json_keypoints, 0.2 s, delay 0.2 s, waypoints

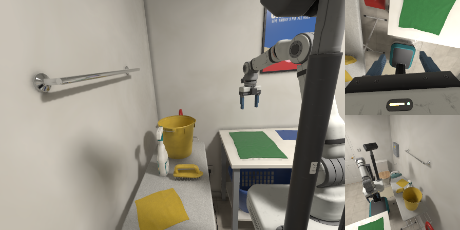R 545 96 1203, 0 -1 -100, 27 -96 1, 80. Camera -470 416 1492, 94 14 -30, 12 -99 -9
{"arm": {"points": [544.8, 96.2, 1323.2, 531.5, 143.7, 1202.9, 558.5, 47.4, 1203.5]}}

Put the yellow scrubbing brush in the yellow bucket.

{"arm": {"points": [486.2, 185.2, 1297.0, 458.1, 227.2, 1177.3, 513.6, 144.0, 1176.8]}}
